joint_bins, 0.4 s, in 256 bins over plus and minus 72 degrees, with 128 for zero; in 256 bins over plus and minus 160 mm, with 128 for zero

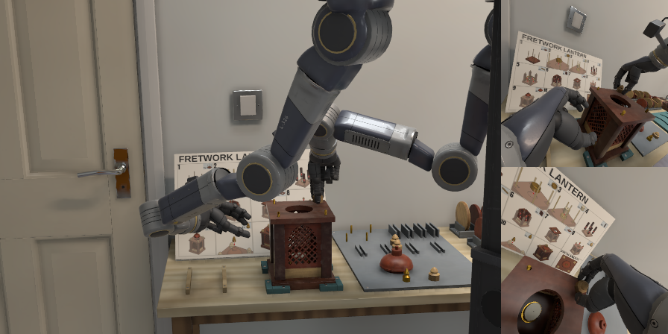R joints -35 23 -2 82 -35 -94 72, 486 -44 185, 0 0 -100, 76 -65 0, 24, tips 15 26 125, 25 65 126, 6 65 125, -10 43 56, -22 42 51. L joints 22 38 8 24 65 -93 -60, 502 166 144, -35 -80 -49, -84 51 -22, 51, tips 15 -14 125, 24 -80 126, 6 -80 126, -10 -40 66, -21 -39 59. Torso joints 771. Base. Camera -661 887 581, 82 -53 -21, -54 -84 -3

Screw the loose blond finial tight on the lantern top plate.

148 111 129 149 170 164 39 94 128 127 128 128 133 127 128 132 128 128 126 135 128 126 132 128 128 128 127 128 128 128 136 128 128 128 128 128 128 128 128 128 128 128 128 128 128 128 128 128 128 128
